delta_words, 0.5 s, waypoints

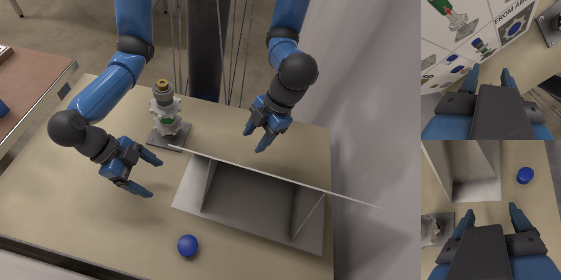R -118 587 273, 64 76 -11, -17 0 -99, 79. L 151 551 376, -21 97 -11, -46 0 89, 50. Base. Camera 689, 5 83 56, 100 -6 0

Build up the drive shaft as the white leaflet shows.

R right 7 up 2 near 100 tipaway 1 cw 1 tipleft 3 L down 1 B500500500
